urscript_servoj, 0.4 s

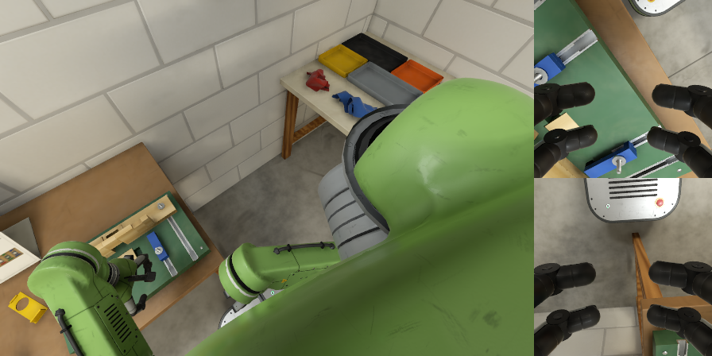R joints -63 -49 37 128 113 155 89, 155 -53 140, 0 0 -100, 4 100 0, 36, tips 19 -26 131, 18 26 131, -18 26 131, -18 -26 131. L joints -4 -43 60 101 109 161 79, 334 179 156, 0 0 -100, -83 56 0, 39, tips 19 27 132, 18 -28 132, -18 -27 132, -18 27 132. Torso joints 848. Base. Camera 83 -41 818, 40 -31 -86, -61 -79 0
servoj([-1.0996, -0.8576, 0.6385, 2.2368, 1.9784, 2.7133, 1.5448]) # right
rq_move(183) # right
set_thumb([0.019, -0.026, 0.131]) # right
set_index([0.018, 0.026, 0.131]) # right
set_middle([-0.018, 0.026, 0.131]) # right
set_ring([-0.018, -0.026, 0.131]) # right
servoj([-0.0698, -0.7566, 1.0394, 1.7632, 1.9031, 2.8033, 1.3707]) # left
rq_move(176) # left
set_thumb([0.019, 0.027, 0.132]) # left
set_index([0.018, -0.028, 0.132]) # left
set_middle([-0.018, -0.027, 0.132]) # left
set_ring([-0.018, 0.027, 0.132]) # left
set_torso([0.848])
set_base([0.000, 0.000, 0.0000])

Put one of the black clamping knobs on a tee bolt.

rq_move(182) # right
set_middle([-0.018, 0.026, 0.130]) # right
rq_move(3) # left
set_thumb([0.019, 0.071, 0.147]) # left
set_index([0.018, -0.072, 0.147]) # left
set_middle([-0.018, -0.072, 0.147]) # left
set_ring([-0.018, 0.072, 0.147]) # left
